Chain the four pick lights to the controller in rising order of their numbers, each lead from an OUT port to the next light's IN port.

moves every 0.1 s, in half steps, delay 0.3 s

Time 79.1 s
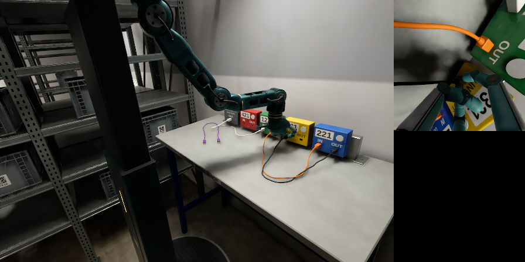C522 R598608466554576536563435542023t500529606i513508648m486508648e514545438

hold
Rt500500498
hold
Rt500500499i505503499m495503499
Rt500500501i507504498m493504498
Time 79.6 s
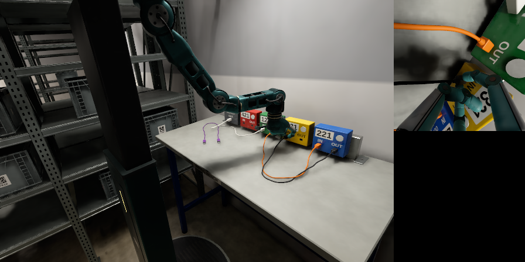C522 R598608466555575536562434542024t500529606i514508649m486508649e513546438

Rt500500502i507504498m493504498
Ri509505500m491505500
Ri505503503m495503503
Ri500500503m500500503
Ri497498503m502499503
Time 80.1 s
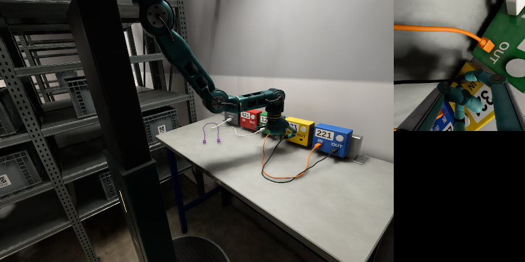C522 R597607465555575536563434542034t500530606i520512647m480512647e512546437

Ri498499502m502499502
Ri500500502
hold
Ri500500501
hold
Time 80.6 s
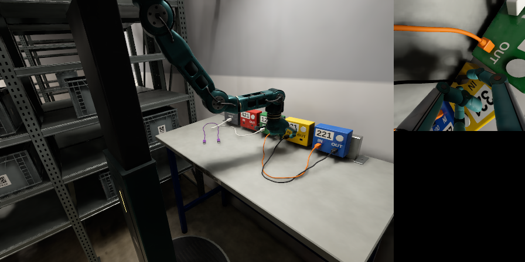C522 R597608465555575536563434542037t500529606i522513651m478513652e512546437

hold
R483482489m500500501
R461466483500506500500
R434466494500526500500
R415476519500548500500
